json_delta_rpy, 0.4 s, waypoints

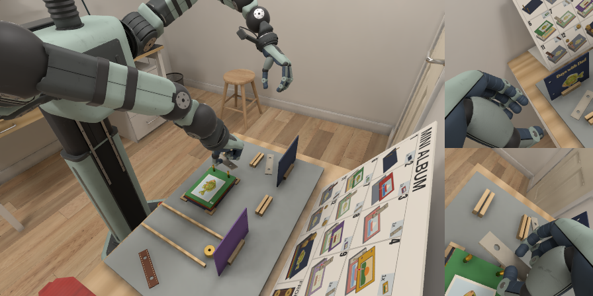R 476 -25 80, -16 -4 -99, 44 89 -11, 8, tips 15 24 90, 15 53 91, 5 38 54, -8 35 48. L 534 209 195, -7 -42 -91, -99 17 0, 30, tips 13 -18 104, 18 -60 105, 3 -60 105, -11 -61 102. Base. Camera 709 -464 534, -37 68 -63, 91 42 -8

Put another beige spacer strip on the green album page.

{"right": {"position": {"x": -15.5, "y": 0.2, "z": -13.4}, "rotation": {"roll": 1.2, "pitch": 1.7, "yaw": 15.6}, "grip": 0.00, "thumb": {"thumb_x": -1.0, "thumb_y": 4.0, "thumb_z": -1.0}, "index": {"index_x": 0.5, "index_y": -3.4, "index_z": -1.4}, "middle": {"middle_x": 0.0, "middle_y": 0.1, "middle_z": 0.0}, "ring": {"ring_x": 0.0, "ring_y": 0.0, "ring_z": -0.1}}, "left": {"position": {"x": 0.0, "y": -0.1, "z": 0.0}, "thumb": {"thumb_x": 0.1, "thumb_y": 0.2, "thumb_z": 0.0}, "index": {"index_x": 0.0, "index_y": 0.8, "index_z": 0.0}, "middle": {"middle_x": -0.3, "middle_y": -0.6, "middle_z": 0.0}, "ring": {"ring_x": 0.0, "ring_y": 0.8, "ring_z": 0.0}}, "base": {"forward": 0.0, "left": 0.1, "turn_left": 0.0}}
